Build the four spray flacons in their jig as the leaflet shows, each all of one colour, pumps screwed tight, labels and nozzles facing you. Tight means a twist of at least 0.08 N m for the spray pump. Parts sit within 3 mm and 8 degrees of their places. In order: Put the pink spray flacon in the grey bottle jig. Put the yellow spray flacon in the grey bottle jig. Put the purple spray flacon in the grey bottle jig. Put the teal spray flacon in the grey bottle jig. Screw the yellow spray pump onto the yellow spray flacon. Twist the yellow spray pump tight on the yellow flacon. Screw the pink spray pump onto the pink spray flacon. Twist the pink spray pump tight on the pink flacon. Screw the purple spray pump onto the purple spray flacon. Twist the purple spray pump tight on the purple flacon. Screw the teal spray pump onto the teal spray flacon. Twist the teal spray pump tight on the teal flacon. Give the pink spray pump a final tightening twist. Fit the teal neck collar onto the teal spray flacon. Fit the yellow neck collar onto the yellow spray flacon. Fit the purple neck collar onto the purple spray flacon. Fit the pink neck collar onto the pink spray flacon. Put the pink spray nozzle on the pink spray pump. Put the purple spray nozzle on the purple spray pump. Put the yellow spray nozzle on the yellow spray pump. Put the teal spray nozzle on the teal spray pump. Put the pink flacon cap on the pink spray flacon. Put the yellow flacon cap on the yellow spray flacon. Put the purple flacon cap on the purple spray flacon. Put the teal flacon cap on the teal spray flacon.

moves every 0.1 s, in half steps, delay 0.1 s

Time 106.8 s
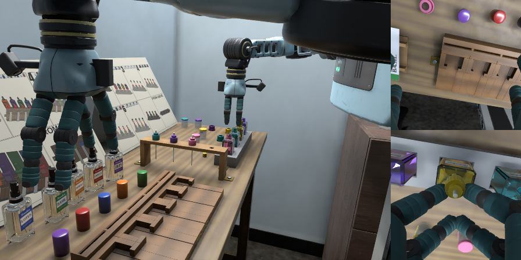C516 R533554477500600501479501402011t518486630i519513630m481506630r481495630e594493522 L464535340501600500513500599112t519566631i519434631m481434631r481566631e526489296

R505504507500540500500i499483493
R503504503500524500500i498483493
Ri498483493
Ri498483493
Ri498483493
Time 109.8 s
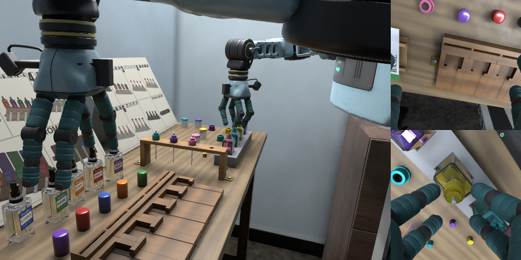C516 R534554473500600500559500419027t518478631i519522631m481522631r481478631e593494522 L464535340501600500513500599112t519566631i519434631m481434631r481566631e526489296

R521498492501372501500
R521498495500372500500
R523498499500372500500
R524498500500370500500
R523498505500370500500
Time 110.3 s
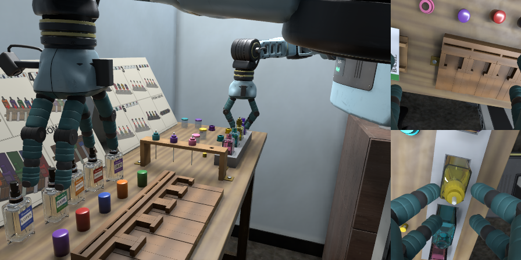C516 R538554471500600500600500497027t518478631i519522631m481522631r481478631e595493522 L464535340501600500513500599112t519566631i519434631m481434631r481566631e526489296

R520500508500370500500
R519500512500372500500
R516500515500372500500
R512498517500372500500
R511498518500372500500
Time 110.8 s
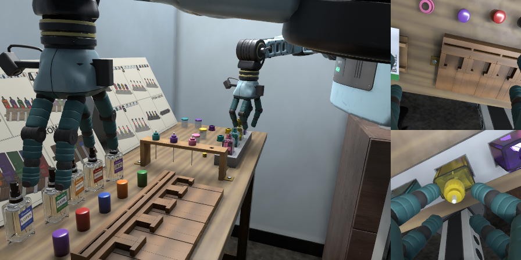C516 R542554473500600500563500578027t518478631i519522631m481522631r481478631e600490522 L464535340501600500513500599112t519566631i519434631m481434631r481566631e526489296

R506498520500372500500
R504498520500372500500
R499498518500370500500
R496498519500370500500
R492500517500370500500
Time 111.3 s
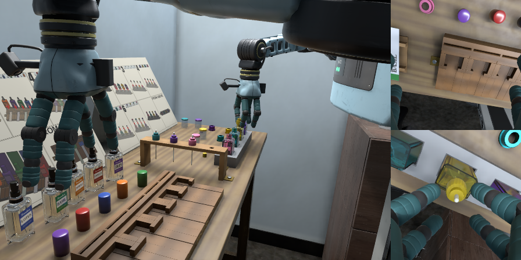C516 R543554477500600499477501597027t518478631i519522631m481522631r481478631e604487522 L464535340501600500513500599112t519566631i519434631m481434631r481566631e526489296

R488500516500372500500
R486500512500372500500
R483500509500372500500
R482500505500372500500
R480498504500374500500
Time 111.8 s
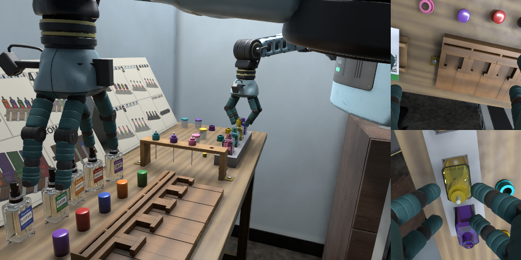C516 R540554480501600500409501541027t518478631i519522631m481522631r481478631e603487522 L464535340501600500513500599112t519566631i519434631m481434631r481566631e526489296

R483498501500392500500
R487498499500414500500
R493498499500446500500
hold
hold
